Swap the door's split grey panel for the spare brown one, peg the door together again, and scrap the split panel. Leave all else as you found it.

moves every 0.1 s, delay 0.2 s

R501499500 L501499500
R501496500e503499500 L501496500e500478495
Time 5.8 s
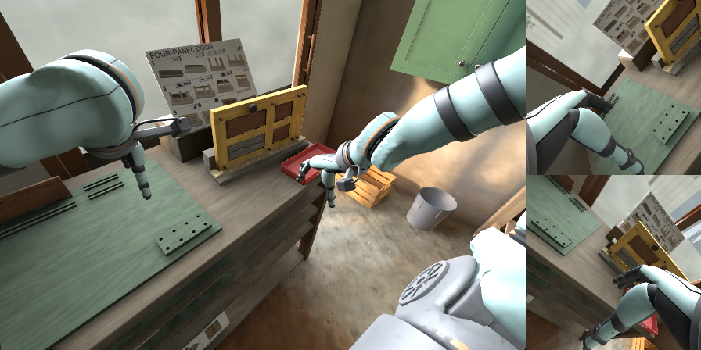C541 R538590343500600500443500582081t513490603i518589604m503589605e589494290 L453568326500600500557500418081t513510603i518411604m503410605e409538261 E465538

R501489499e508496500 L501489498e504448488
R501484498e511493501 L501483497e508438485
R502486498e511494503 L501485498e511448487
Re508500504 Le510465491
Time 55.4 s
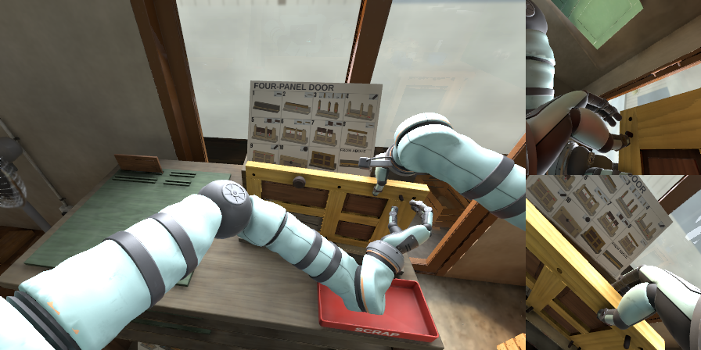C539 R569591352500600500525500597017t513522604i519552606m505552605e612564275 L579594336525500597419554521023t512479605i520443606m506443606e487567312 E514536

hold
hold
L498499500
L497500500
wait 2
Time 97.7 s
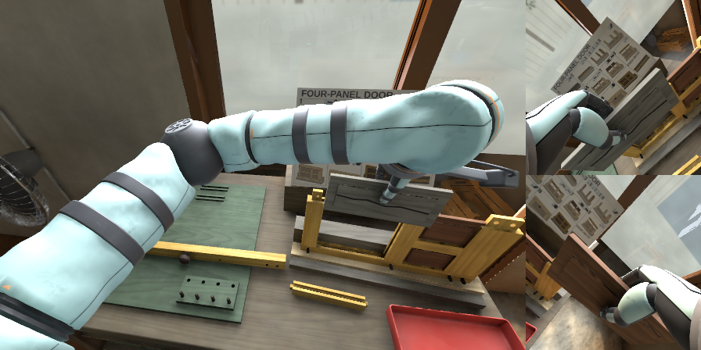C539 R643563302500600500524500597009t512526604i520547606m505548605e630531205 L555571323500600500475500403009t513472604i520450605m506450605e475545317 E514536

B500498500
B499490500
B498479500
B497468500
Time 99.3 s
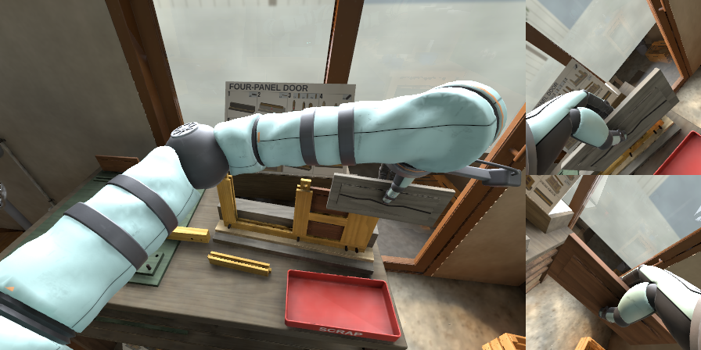C539 R645563303500600500525500597009t512526604i520547606m505548605e631535210 L557571324500600500475500403009t513472604i520450605m506450605e476545319 E514536

hold
hold
hold
hold
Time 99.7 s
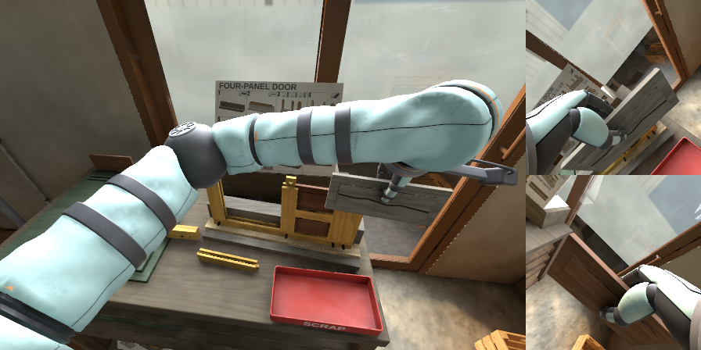C539 R645563303500600500525500597009t512526604i520547606m505548605e632535209 L556571325500600500475500403009t513472604i520450605m506450605e477545318 E514536

hold
hold
hold
hold
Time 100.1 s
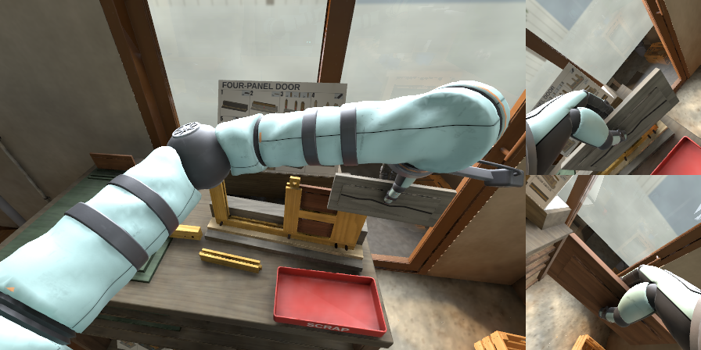C539 R646563303500600500525500597009t512526604i520547606m505548605e635535209 L558571324500600500475500403009t513472604i520450605m506450605e481545317 E514536

hold
hold
L494509497495499501500
L490522495490499502500
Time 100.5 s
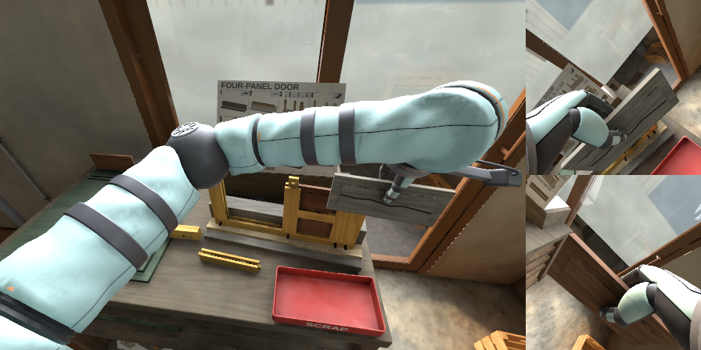C539 R646563303500600500525500597009t512526604i520547606m505548605e634535209 L557571324500600500475500403009t513472604i520450605m506450605e480545317 E514536

L484536495484498503500
L479548493479497504500e486535505
L475554492476497505500e484542503
L474557492475497505500e482543501
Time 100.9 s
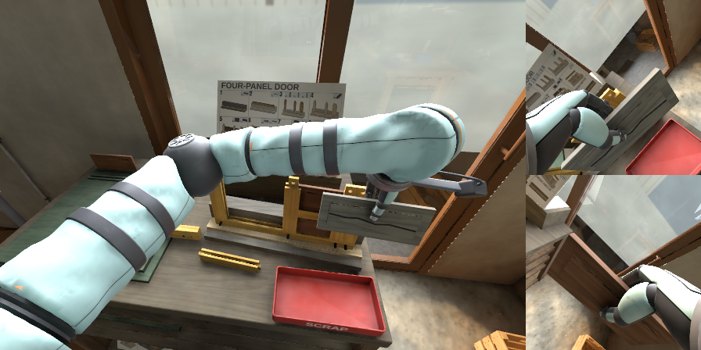C539 R646563303500600500525500597009t512526604i520547606m505548605e634535209 L553581322497599485477485404009t513471604i520450605m506450605e477551319 E514536

L475559491475497505500e482544497
L476558491475497505500e484544493
L479554492479497504500e487541490
L483550493484498503500
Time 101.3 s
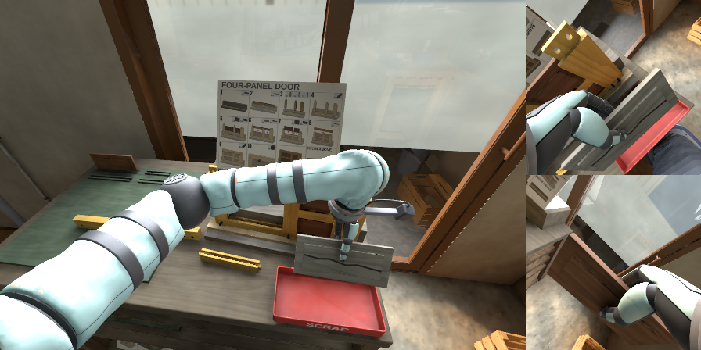C539 R646563303500600500525500597009t512526604i520547606m505548605e635535209 L542610317491584446485445418009t513471604i520450605m506450605e469570319 E514536

L490539495491499502500
L495526497496499501500
L497512499
hold
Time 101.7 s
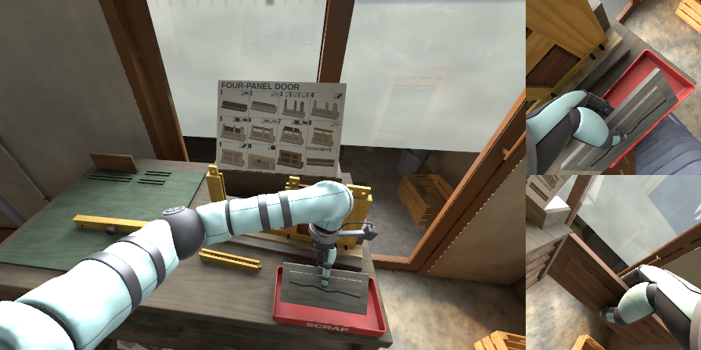C539 R646563303500600500525500597009t512526604i520547606m505548605e635535208 L536630314490570429490428431009t513471604i520449605m506450605e464585315 E514536

L499498499
hold
Rt504514496
hold
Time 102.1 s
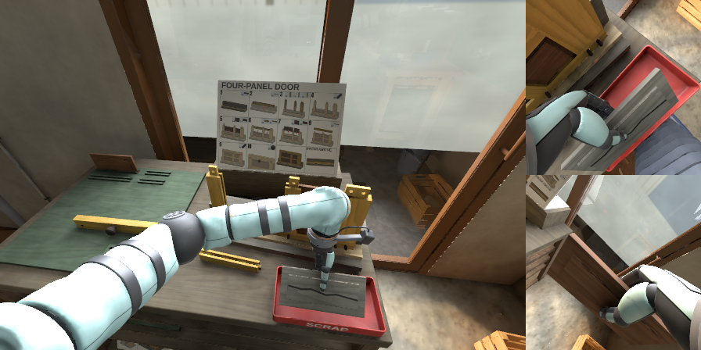C539 R646563303500600500525500597009t512526604i520547606m505548605e634535209 L536632314490569429490428431009t513471604i520449605m506450605e464587314 E514536

L500498500
L500498501
hold
hold
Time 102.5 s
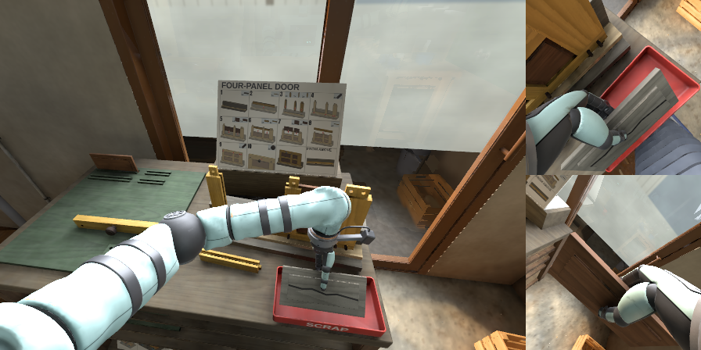C539 R646563303500600500525500597009t513526605i520547606m505548605e634535209 L536632314490570429490428431009t513471604i520449605m506450605e464587314 E514536

hold
L498506498500500499500
L498515497499500498500
L498519497
L498519498e502515491
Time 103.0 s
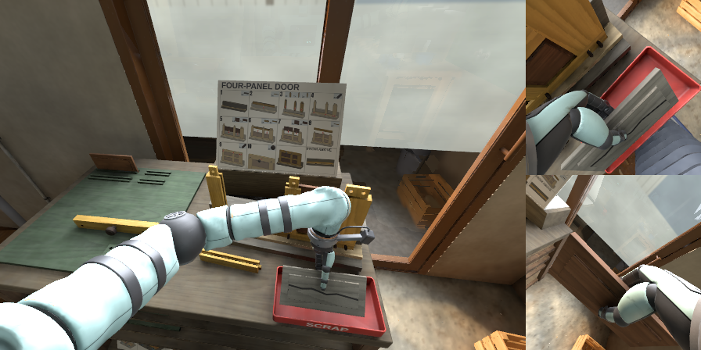C539 R646563303500600500525500597009t513526605i520547606m505548605e634535209 L536633314490570429490428431009t513471604i520449605m506450605e464588314 E514536

L499514499
L499509499
hold
hold
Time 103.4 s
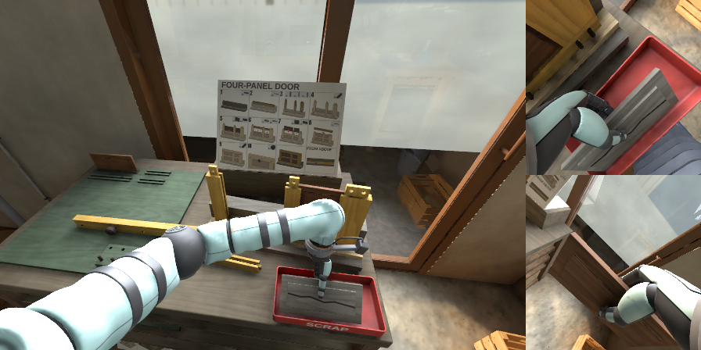C539 R646563303500600500525500597009t513526605i520547606m505548605e634535209 L536640314491569428489427432009t513471604i520449605m506450605e464594310 E514536

hold
L499499499t501494498i500503499m499503499
Rt502514495m500496498 Lt501500500i500501500m500501500
Lt500501500i500499500m500499500
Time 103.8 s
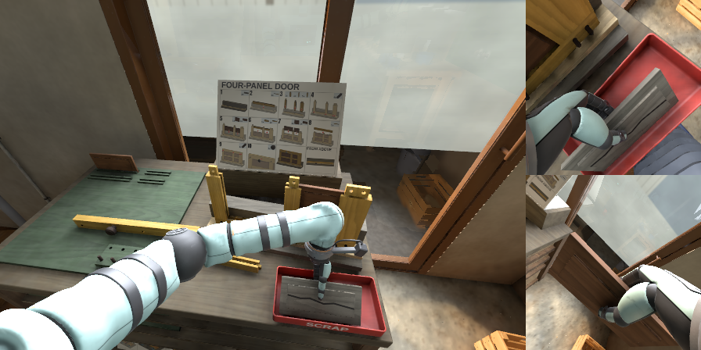C539 R646563303500600500525500597009t513526605i520547606m505548605e634535209 L536642314491569428489428432009t513471604i520449605m506450605e464594310 E514536

L498498500t500501500i500498500m500498500
Lt500502500i500498500m500498500
L499498499501500499500t500503500i500497500m500497500
L499497498506500499500t500508500i500492500m500492500
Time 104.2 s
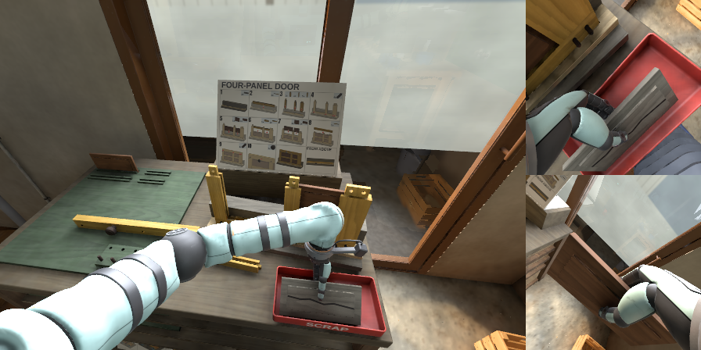C539 R646563303500600500525500597009t513526604i520547606m505548605e634535209 L536643314491569428489428432014t513473605i520447606m506447605e464594310 E514536

L499497498511500499500t500513500i499486500m500488500
L499499499517500499500t500516500i499484500m500485500
L499501500523500498500i500490499m499487499
L499503501525500497500
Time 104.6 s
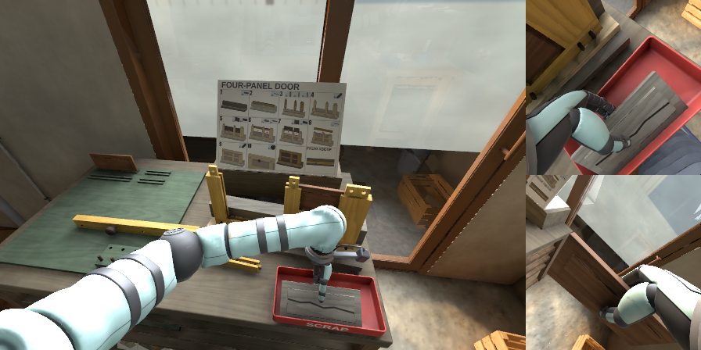C539 R646563303500600500525500597009t513526604i520547606m505548605e634535209 L536642314492575435488434426029t513481605i520439606m506439606e463595310 E514536

L499504502524500496500i500498500m500498500
L499499502521500497500i500499500m500501500
L499491501516500498500i500501500
L500478500510500498500m500501500
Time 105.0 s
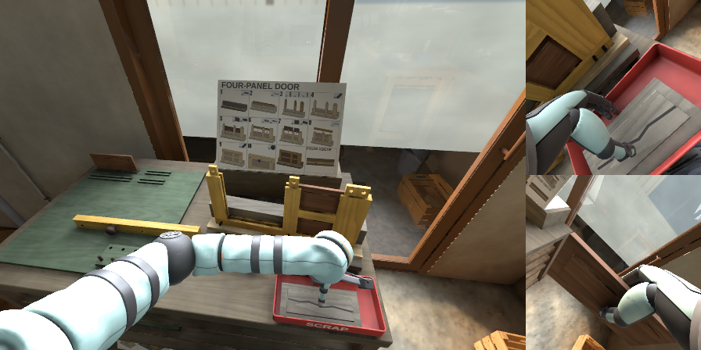C539 R646563303500600500525500597009t513526604i520547606m505548605e634535209 L536645316496595469486469406052t513492605i520428605m505428605e460596310 E514536

L499467500505500499500
L498467499502500500500e504490505
L497473499
L487484500500498500500
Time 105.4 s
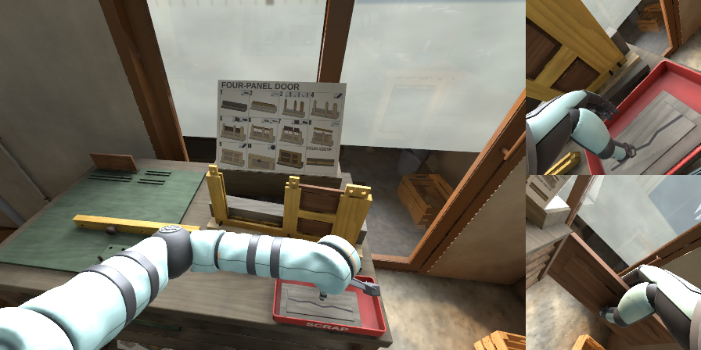C539 R646563303500600500525500597009t513526604i520547606m505548605e635535209 L536635317498598482486482403052t513493605i520429605m505429605e459594311 E514536

L474493502501496501500
L458496503501494501500
L445496504501492501500
L438496505501491501500
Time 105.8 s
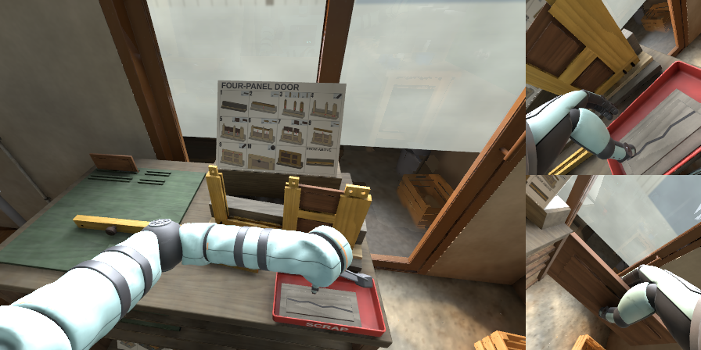C539 R646563303500600500525500597009t513526604i520547606m505548605e634535209 L529629318498599484490483402051t513493605i520429605m505429605e455592313 E514536

L436497505501491501500e444493496
L435496505501491501500e443492490
L435496505501490502500e442489486
L435496505501490502500e442485481
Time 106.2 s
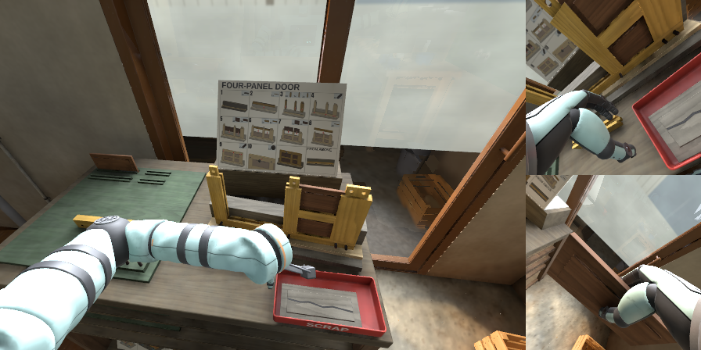C539 R646563303500600500525500597009t513526604i520547606m505548605e635535209 L503628320501599486503486401051t513493605i520429605m505429605e432589313 E514536

L435496505501490502500e442482475
L435496505501490501500
L434497505501491501500
L434497505501491502500
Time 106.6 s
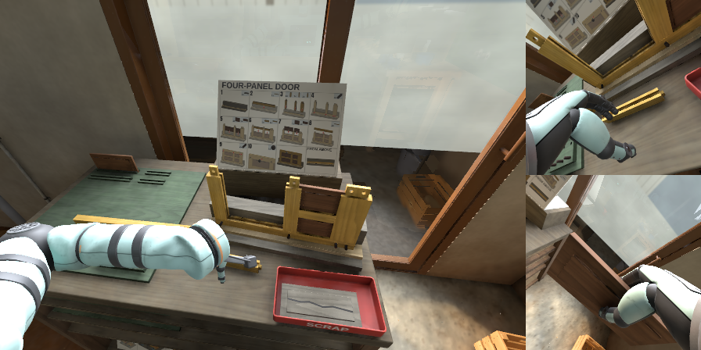C539 R646563303500600500525500597009t513526604i520547606m505548605e635535209 L475626323501599488518488402051t513493605i520429605m505429605e406583305 E514536

L435496505501490502500
L436496505501490501500
L436495505502491501500
L436495505502491501500
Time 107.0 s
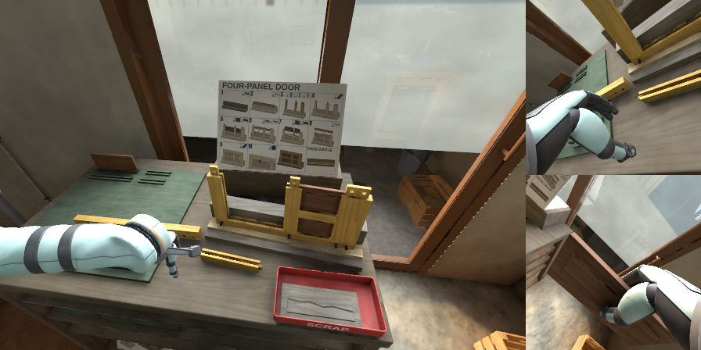C539 R646563303500600500525500597009t513526604i520547606m505548605e635535209 L446625325502599489532489406051t513493605i520429605m505429605e385568288 E514536

L436495504501491501500
L436495504501490501500
L437495505502490501500
L437495505502491501500
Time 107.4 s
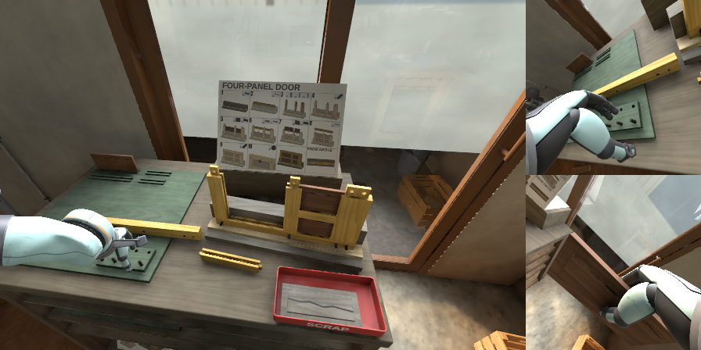C539 R646563303500600500525500597009t513526604i520547606m505548605e635535209 L418624328502600492544492411051t513493605i520429605m505429605e377542273 E514536

L436495505502491500500
L437495504502490500500
L437495504501490501500
L436496504501491502500
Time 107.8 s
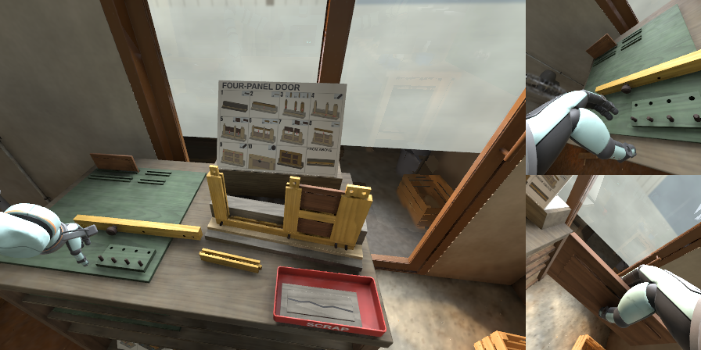C539 R646563303500600500525500597009t513526604i520547606m505548605e635536209 L390622331502600495557494418051t513493605i520429605m505429605e381524267 E514536

L436496505502491501500
L437496504502490501500
L438496504502490501500
L440496504502491501500
